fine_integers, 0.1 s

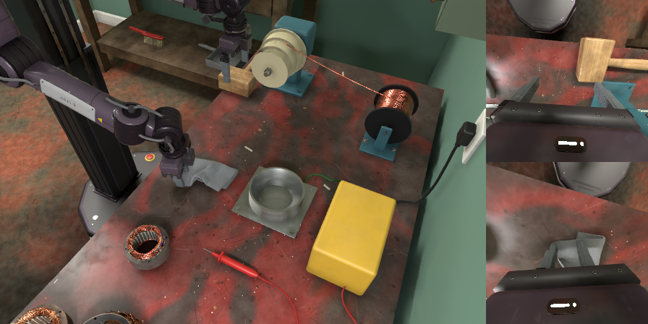R 408 -143 17, -4 10 -99, -31 94 11, 38. L 387 215 135, 0 0 -100, 0 100 0, 110. Camera 830 -595 762, -30 58 -76, 89 46 -1
40776,-14269,1699,4909,-30794,-1684,3781,38737,21538,13530,-4,-31399,10,11000

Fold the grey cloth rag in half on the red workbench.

40715,-14223,1454,4906,-30765,-1721,3785,38787,21548,13516,3,-31403,9,11000
